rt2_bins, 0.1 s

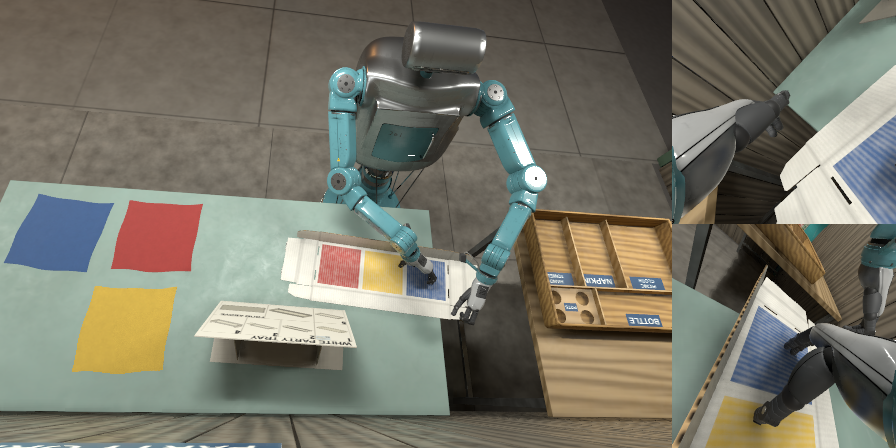R 549 76 815, 7 -1 -100, 43 90 2, 96, tips 15 -10 122, 21 106 124, 4 107 125. L 680 211 872, 7 -5 -100, -98 17 -8, 0, tips 64 -95 80, 23 -80 105, 5 -84 111. Base. Camera 960 -376 2076, -42 11 -90, 0 99 13

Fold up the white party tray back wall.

0 128 128 128 128 128 128 25 128 128 128 128 128 128 128 128 128 130 126 124 126 129 128 255 128 128 128 128 128 128 128 128 128 128 128 128
